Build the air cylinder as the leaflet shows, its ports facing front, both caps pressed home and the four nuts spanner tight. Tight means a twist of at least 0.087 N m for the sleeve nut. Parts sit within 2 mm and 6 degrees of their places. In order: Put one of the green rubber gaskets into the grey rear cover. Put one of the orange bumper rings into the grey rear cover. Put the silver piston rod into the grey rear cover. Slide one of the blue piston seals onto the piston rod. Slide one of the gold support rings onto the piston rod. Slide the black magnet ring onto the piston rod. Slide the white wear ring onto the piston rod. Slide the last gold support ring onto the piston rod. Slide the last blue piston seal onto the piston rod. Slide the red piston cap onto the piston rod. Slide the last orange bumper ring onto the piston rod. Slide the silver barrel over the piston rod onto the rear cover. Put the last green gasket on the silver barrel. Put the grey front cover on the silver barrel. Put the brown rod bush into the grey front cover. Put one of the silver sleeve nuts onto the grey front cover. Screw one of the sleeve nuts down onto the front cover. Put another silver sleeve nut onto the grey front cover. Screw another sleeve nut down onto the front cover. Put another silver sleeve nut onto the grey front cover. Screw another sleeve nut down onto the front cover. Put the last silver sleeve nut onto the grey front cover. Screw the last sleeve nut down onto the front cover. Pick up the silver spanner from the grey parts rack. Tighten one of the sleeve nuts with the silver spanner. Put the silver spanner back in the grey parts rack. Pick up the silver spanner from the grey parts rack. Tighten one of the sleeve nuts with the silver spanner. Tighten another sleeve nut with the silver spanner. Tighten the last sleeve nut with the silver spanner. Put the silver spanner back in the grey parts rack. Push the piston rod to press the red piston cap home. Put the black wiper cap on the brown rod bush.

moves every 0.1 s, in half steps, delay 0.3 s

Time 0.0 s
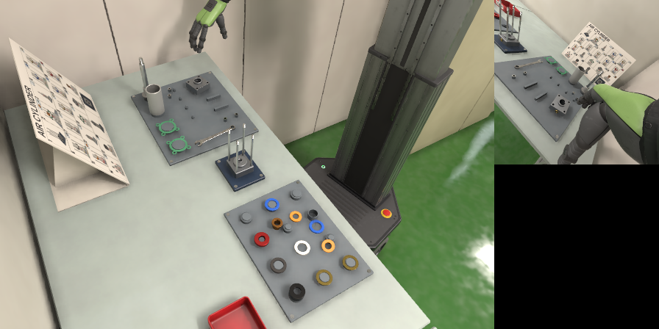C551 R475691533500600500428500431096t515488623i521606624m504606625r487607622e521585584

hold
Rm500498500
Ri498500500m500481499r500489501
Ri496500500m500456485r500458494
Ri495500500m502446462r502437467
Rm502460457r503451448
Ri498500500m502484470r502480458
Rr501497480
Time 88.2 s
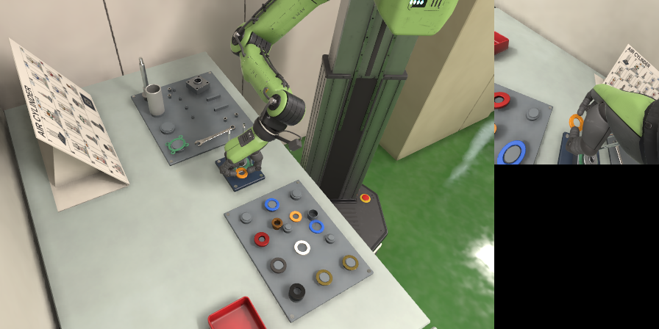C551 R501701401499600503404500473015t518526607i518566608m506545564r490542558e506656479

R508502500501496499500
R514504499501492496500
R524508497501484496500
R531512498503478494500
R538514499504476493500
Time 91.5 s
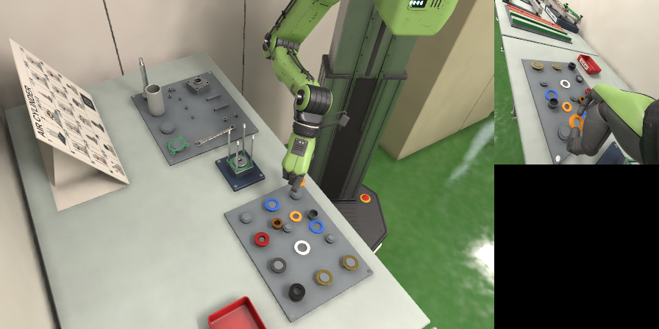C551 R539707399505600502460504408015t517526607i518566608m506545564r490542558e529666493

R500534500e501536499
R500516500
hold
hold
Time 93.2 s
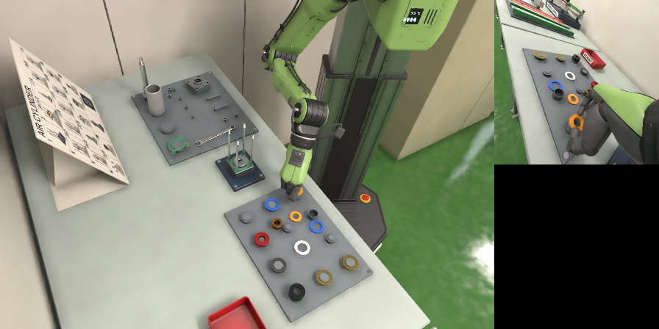C551 R538718400505600502460504408015t517526607i518566608m506545564r490542558e528676493

hold
R500504500
Rt501502499
hold
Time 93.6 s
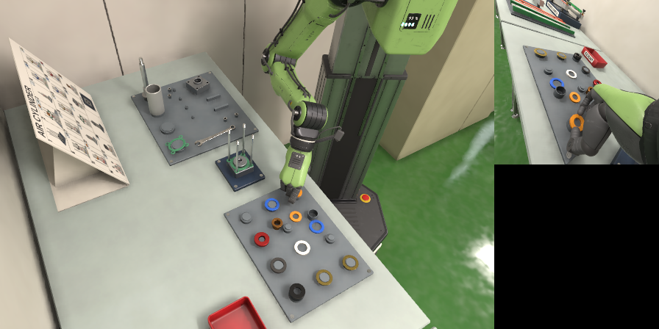C551 R538720400505600502460503408015t516526606i517566607m506545564r490542558e528679493

Rt500501500i500497499
Rt499500500i500499500
Rt499498500i500501500
Rt500497500i500503500
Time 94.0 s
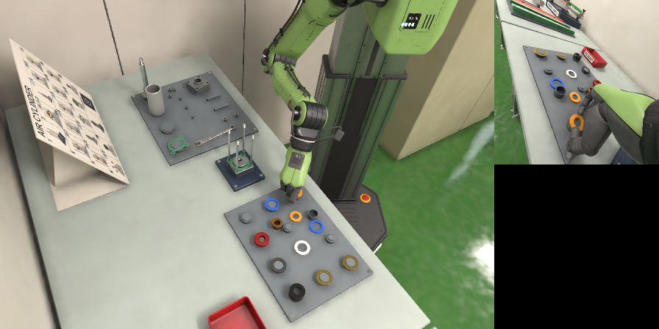C551 R538720400505600501460503408015t517526606i517566608m506545564r490542558e528679493

Rt500495500i500504500
Rt499494500i499507500m500499502r500499502
Rt500496500i499506500m500499505r500499505
R500500500m500500506r500499506
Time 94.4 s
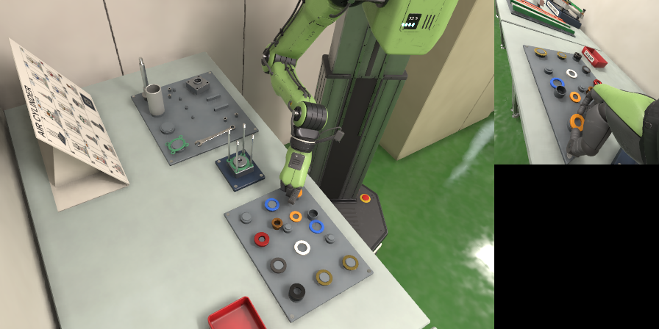C551 R538720400505600502460504408019t516523606i517569608m506545564r490542558e528679493

Rm500500506r500499505
Rm500500505r500499503
Rr500500502
hold
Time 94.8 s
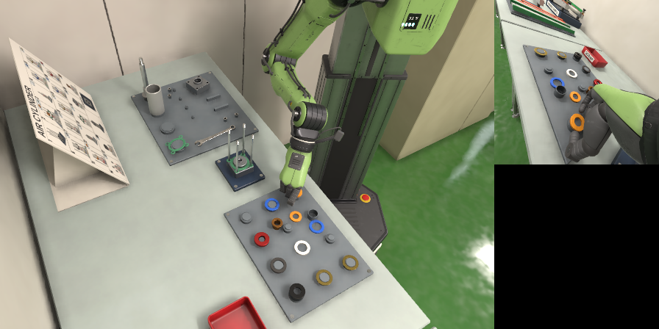C551 R538720400505600502460504408026t516519606i516575608m506544571r490540564e528679493

hold
R500496500
R500486500e501486499
R500470500e501470499
R501454499e500458497
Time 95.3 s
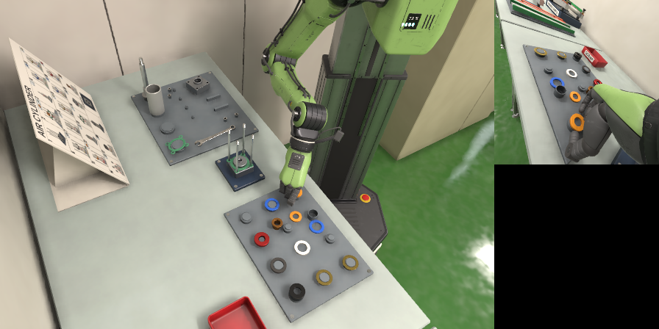C551 R538720400505600502460503408026t516519606i516575608m506544574r490540566e528679493

R500444500e498456496
R500448500e499456499
R500456500e500458500
R500460500e501458499
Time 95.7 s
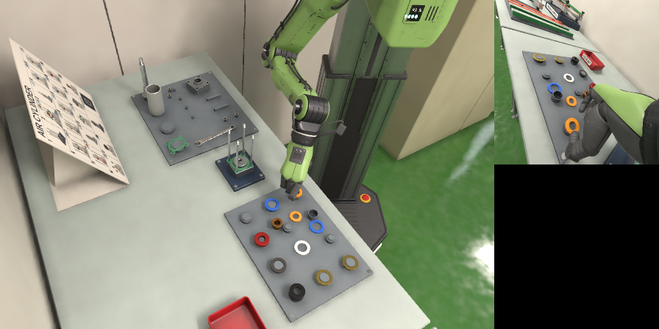C551 R538711400504600502460503408026t516519606i516575608m506544574r490540566e528671493

R500458500e501458499
R500462500e503458500
R500476500e504464501
hold
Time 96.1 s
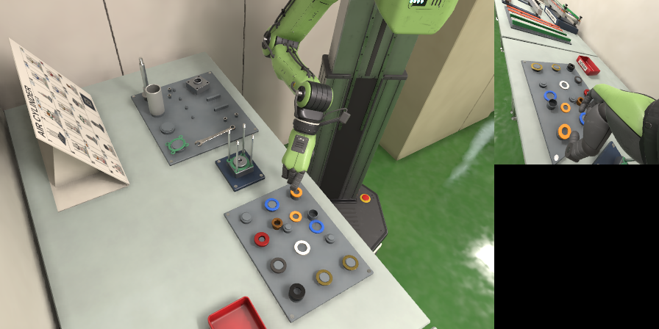C551 R538702400504600502460503408026t516519606i516575608m506544574r490540566e528662493

hold
hold
hold
hold
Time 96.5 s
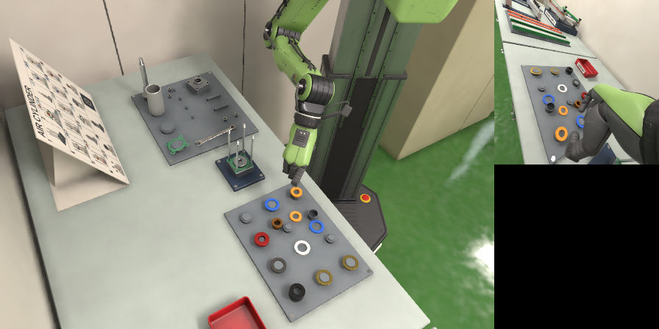C551 R538699400505600502460504408026t516519606i516575608m506544574r490540566e528658493

Rt500499501i500501502m500500501
Rt501496508i500506510m499500510
Rt502487515i502517516m498511531
Rt500477515i505525513m499540546
Rt498475508i505519506m500553538
Rt499484502i505508501m502544517
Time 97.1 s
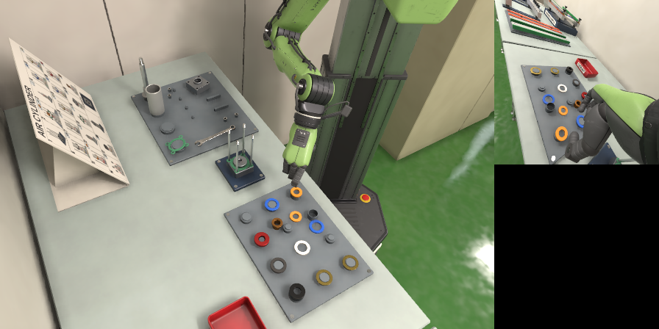C551 R538699400505600502460504408031t517516612i516580615m506543581r490540566e528658493

Rt499493499i503504499m502527502
Rt499497499
hold
Rt500501501i501498501m500499500
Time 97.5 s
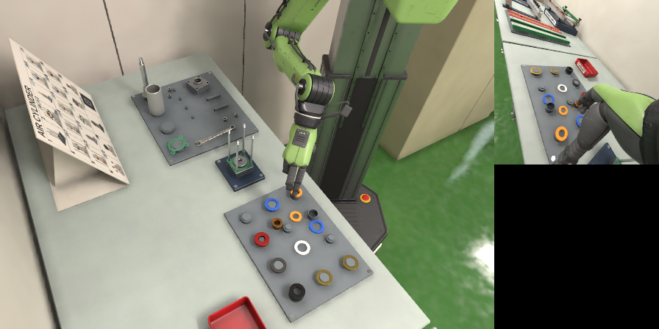C551 R538699400505600502460504408095t516490623i522603625m506597626r490540566e528658493

R500504494497502497500
R499510489491504495500t500504501i500496501m500496500
R499516483485504492500t500503501i500498500
R499520480482504490500t500505501i500497500m500496500
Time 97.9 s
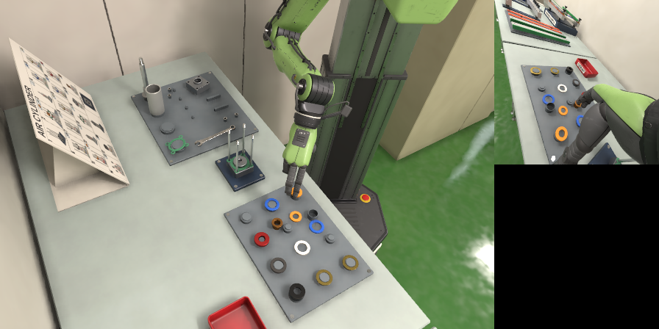C551 R538699400505600502460503408096t515489623i524605625m506604625r490540566e528658493

R497522479479506487500t500506501m500498500
R497522479476506484500t500508501i500497501m500497500r500500498
R498522482476506481500t500499500i500499500m500499500r500500501
R498520485476506481500t500502500i500497500m500496500r500500499
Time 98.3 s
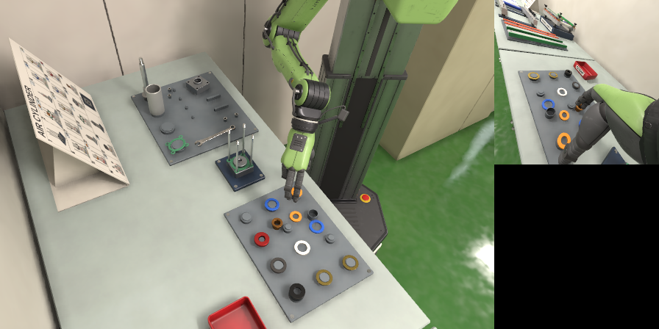C551 R538702396510599493458498409094t515492624i524601625m506601625r490540566e528657494

R497516489478504483500t500500499m500496500r500500501
R495514490479504481500t500502499i500496500m500494500
R497514495479504481500t500502499i500496500m500495500
R497514497479502478500t500505500i500496500m500495500
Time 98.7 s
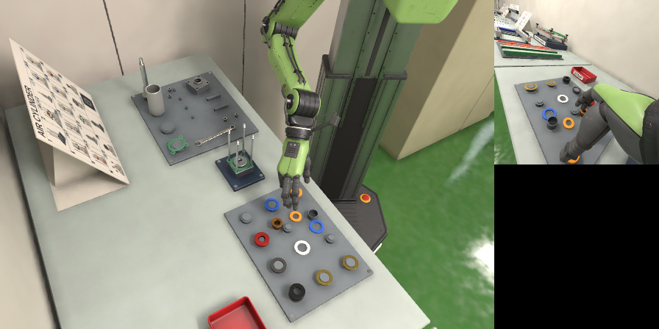C551 R539707391523594474453488413084t515498625i524597626m506597625r490540565e526655498

R497510503479502478500t500506500i500496500m500496500
R497508506480500480500t500506500i500496500m500495500
R496508510482500478500t500505500i500496500
R496506513482500478500t500505500i500496500m500495500
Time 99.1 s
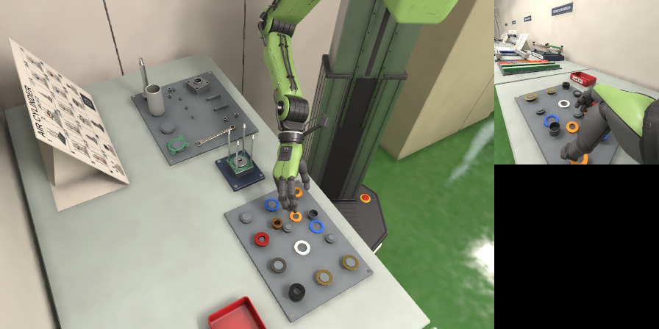C551 R538709390534586462449482416076t515501624i524593626m506591625r490540566e524653499

R498502517483500477500i500496500
R498500520483498477500t500505500i500496500m500495500
R496498523483498477500i500495500
R496498526483496477500t500504500i500495500m500496500
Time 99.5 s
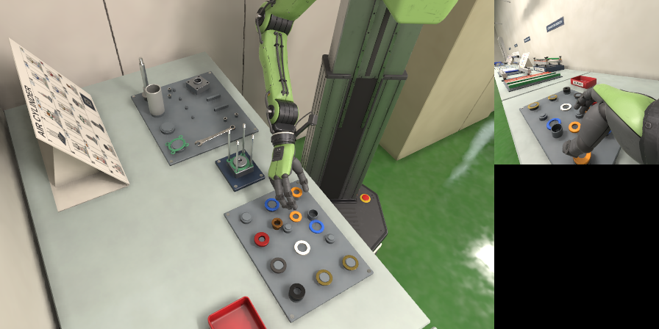C551 R538710392548572450446479419063t515508624i524587626m506585625r490540566e522651502

R496496529486496477500t500503500i500495500m500497500
R496494529487496478500t500503500i500499500
R496494523491496484500t500507500i500497500m500497500r500500497
R498496517494498489500t499500500i500499500m500500501r500500501
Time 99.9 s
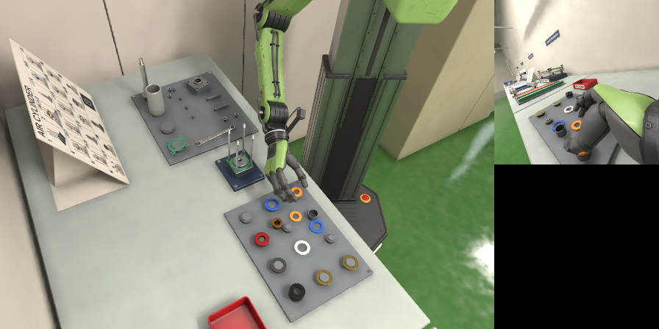C551 R538709397560556443444479420053t515513624i524581626m506580625r490540566e521649504

R499498510497498495500t500504500i500496500m500498500r500499500
Rt499500500r500500502
Rt500504500m500497500r500501500
Rt500499500m500499500r500500501
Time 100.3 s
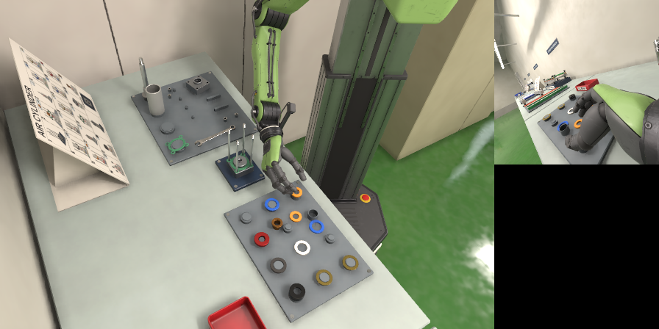C551 R537708401566547442443480420046t515517624i524579626m506578625r490540564e520648505

Rt500499500
hold
R500504500
R500518500e500518500
R501534499e500536500
R501542499e500544500
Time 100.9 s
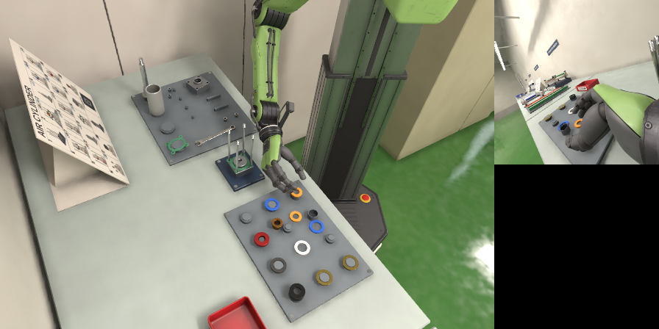C551 R537708401567546441444480420043t515517624i524576626m506576625r490540567e520648505

R501536499e500538500
R500522500e500522500
hold
hold
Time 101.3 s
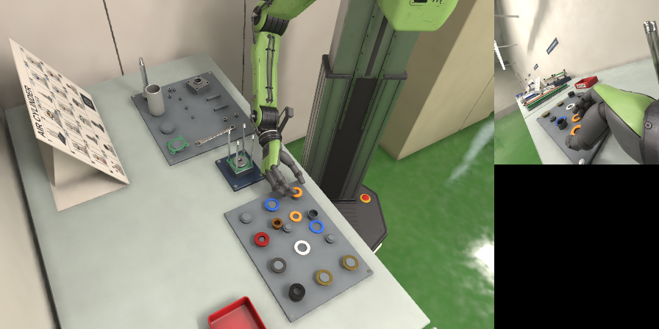C551 R537715401567546442444480420044t515517624i524576626m506576625r490540567e520656505

hold
hold
Rt500505500i500495500m500495500
hold
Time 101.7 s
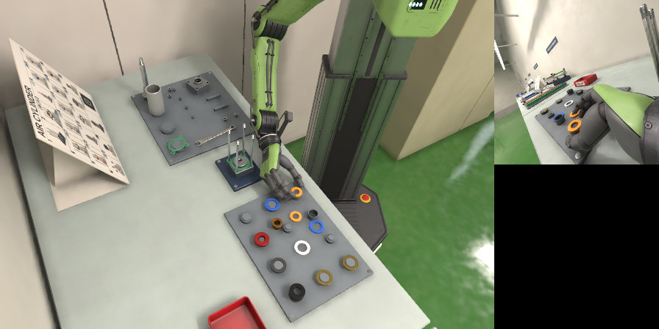C551 R537716401567546442444480420044t515517624i524576626m506576625r490540567e520657505

Rt500505500i500494500m500495500
Rt500504500i500494500m500495500
Rt500504500m500495500
Rt500504500m500497500
Ri500498499r500500499
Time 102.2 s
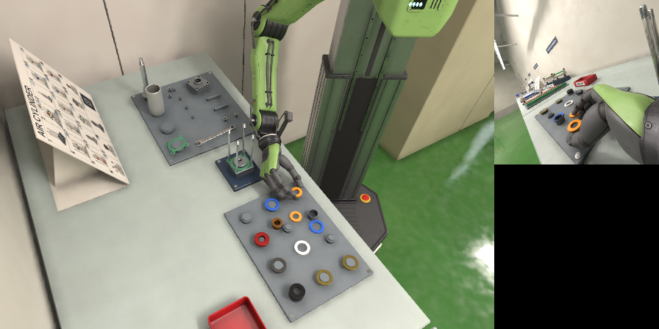C551 R537717401567546442444480420033t515522624i524570626m506570625r490540567e520657505

Rr500500498
Rt500503499i500498499m500498499r500500497
Ri500498500
Rr500501498
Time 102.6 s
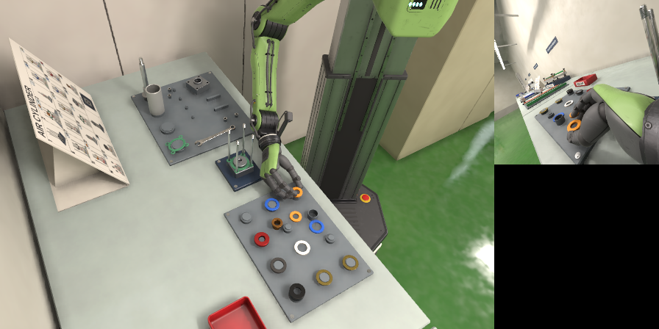C551 R537717401567546442444480420026t515525625i524566625m506567625r490540566e520657505

hold
Rt500501500
R501498499
R501490499e501490499
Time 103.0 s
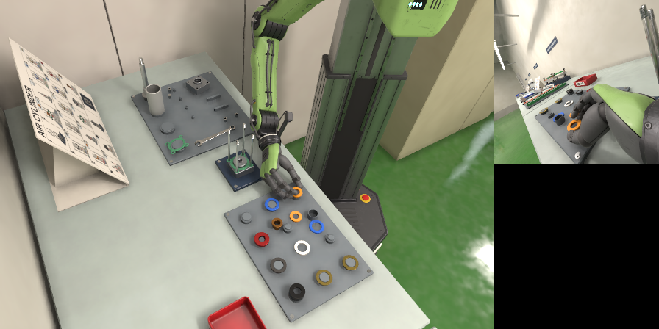C551 R537717401567546442444480420024t515526624i524563625m506567625r490541563e520657505

R500474500t500502500e501474499
R500458500e500458500
R499446501m500498500e494450500
R500442503e492448503
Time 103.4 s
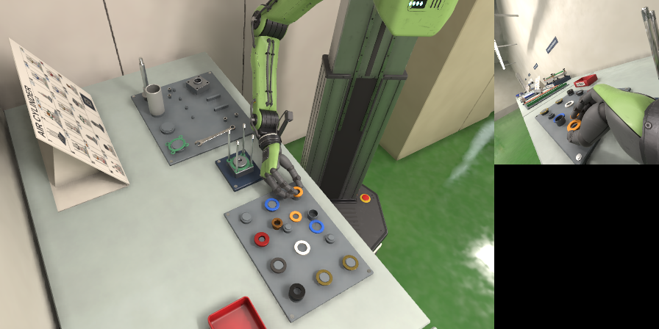C551 R537714401567546442444480420024t515526624i524563625m506567625r490541563e520654505

R501448501e496450502
R500450500e497454500
R500452500e499454499
R500456500e503456500
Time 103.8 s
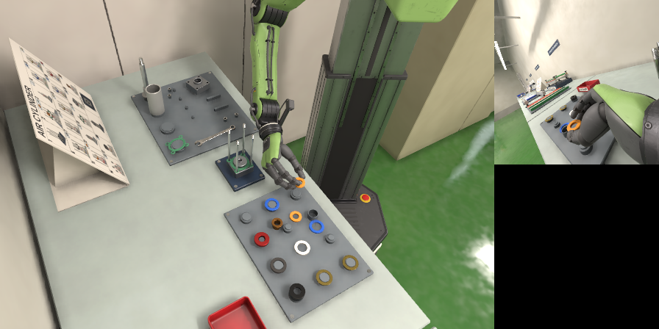C551 R538703401568546442444480419024t515526625i524563625m506567626r490541563e519644506

R500470500r500500501e510466498
R500486500t500501500e507482498
hold
hold
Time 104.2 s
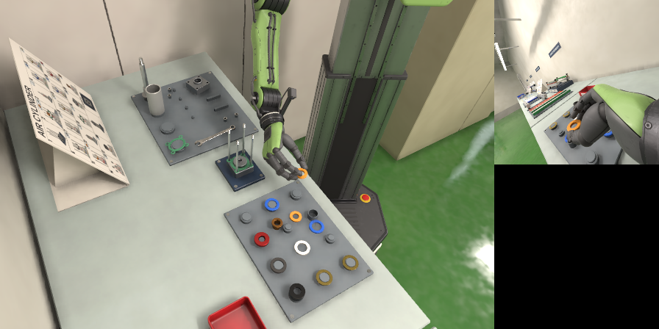C551 R537694401567546442444480420024t515526625i524563625m506567626r490541563e520635505

Rr500499501
hold
hold
hold
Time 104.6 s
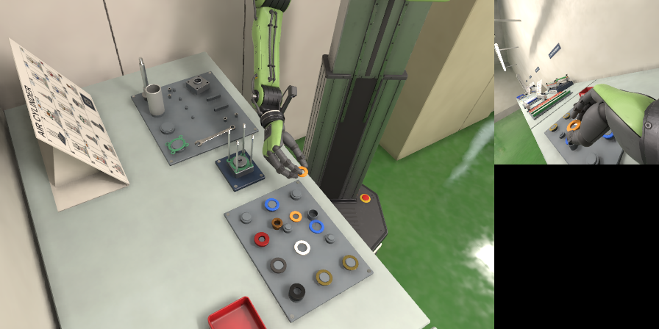C551 R537694401567546441444480420024t515525625i524563625m506566625r490541564e520634505

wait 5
Rm500499500
hold
hold
R500490500499498499500
R500480500499494499500
R500466503497490500500
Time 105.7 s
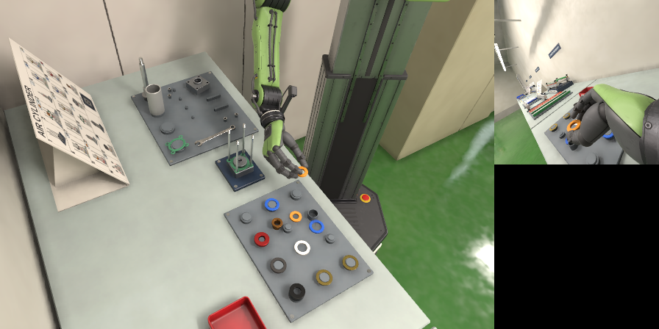C551 R537694401567546442444480420024t515526625i524563625m506567626r490540564e520634505

R500458503497486500500
R492456509499482501500
R482462514500480503500
R473468516501478501500
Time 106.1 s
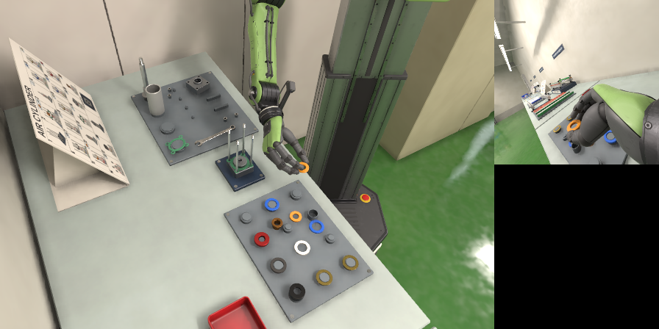C551 R537688402571545445449479417024t515526625i524563625m506567626r490540564e514630506

R467472516501478501500
R466476517500478500500
R466476517499478499500
R463476518497478497500
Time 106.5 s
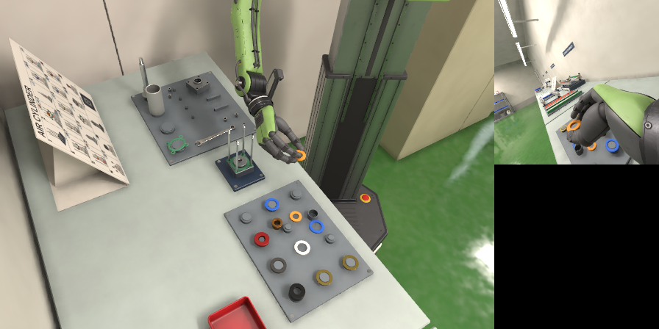C551 R533681405578546457463479410024t515526625i524563625m506567626r490540564e501620503

R460478518497480497500
R457486518497484497500
R453494520499488499500
R452498521500492500500
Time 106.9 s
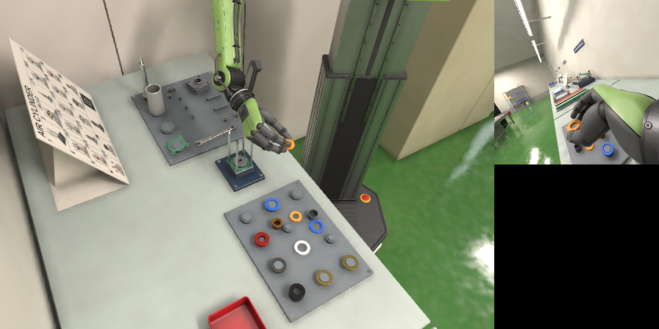C551 R525676409584545469477478405024t515526625i524563625m506567626r490540564e492612498

R450502523
R452506527500498500500
R453506528
R452506527
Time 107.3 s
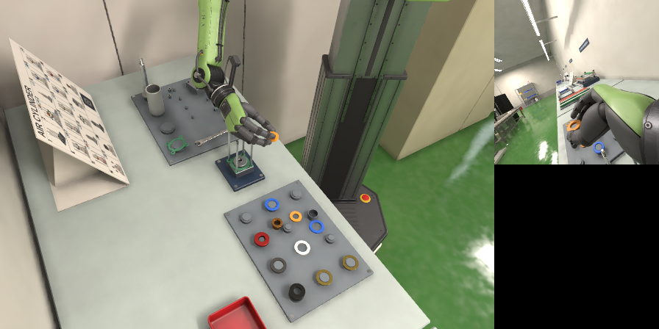C551 R515676414586544474483478404024t515526625i524563625m506567626r490540564e489608494

R452506524501502499500
R453504522501504499500
R457504521500504500500
R468502517
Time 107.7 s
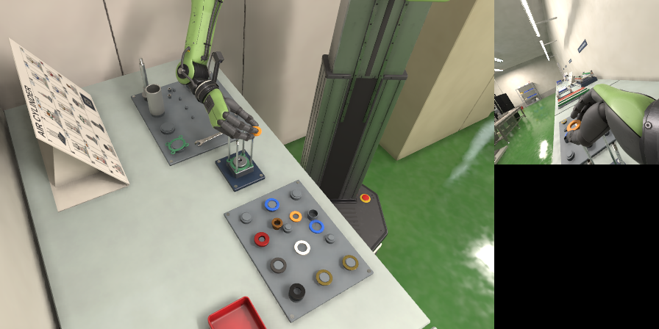C551 R504677420586544474483478404024t515526625i524563625m506567626r490540564e488608494

R479502511
R490500505501502501500
R496500502
R500500500
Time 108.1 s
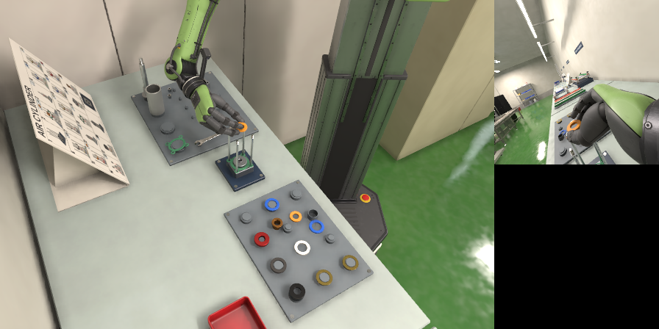C551 R497678423585544473481478404024t515526625i524563625m506567626r490540564e488609493

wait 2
R501506501e501508501
R501520501e501522501
R500536500e501536501
R499550499e501548501
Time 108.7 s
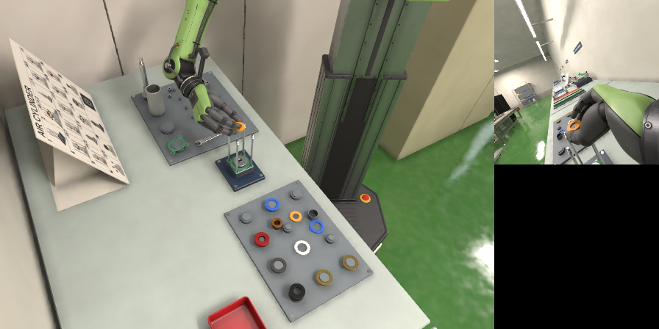C551 R496678423585545473481479404024t515526625i524563625m506567626r490540564e488609493

R499560499e504552504
R501556499e504552504
R501552499e501548501
R500550497e500546500
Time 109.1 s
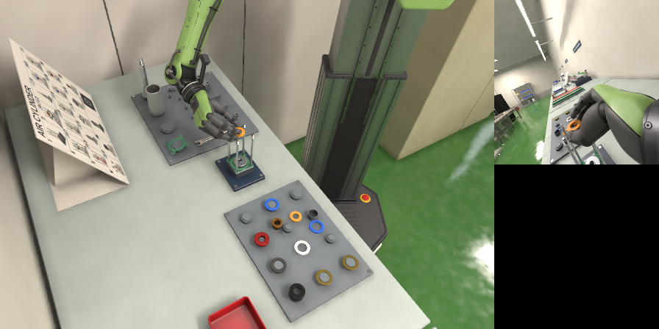C551 R496686423585545472480479404024t515526625i524563625m506567626r490540564e489618493

R499550499e500546500
R499550499e500546500
R499550499e500546500
R500546500e500546500
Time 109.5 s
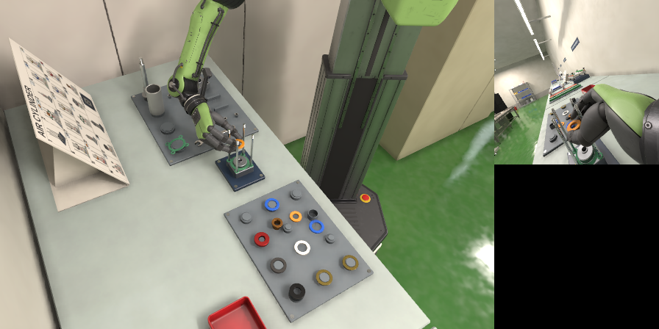C551 R497697423584546471479478405024t515526625i524563625m506567626r490540564e489628494

R500536500e497542497
R499522499e497528497
hold
hold
